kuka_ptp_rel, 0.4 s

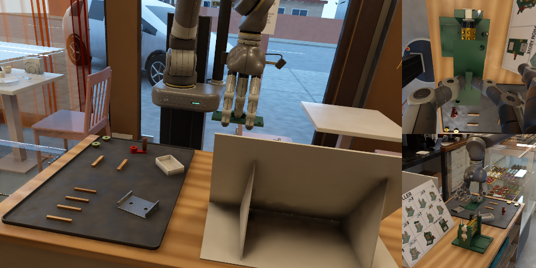R joints -17 18 16 96 -28 79 12, 517 263 222, 0 0 -100, 100 -1 0, 7, tips 0 -17 175, 30 95 176, 0 13 178, -30 95 177. Torso joints 756. Base. Camera 1291 245 464, -91 -10 -39, -14 99 9

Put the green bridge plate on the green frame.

PTP_REL {A1 -5.06, A2 4.63, A3 1.23, A4 -3.77, A5 -1.49, A6 -0.76, A7 6.81}
GRIP(0.0)
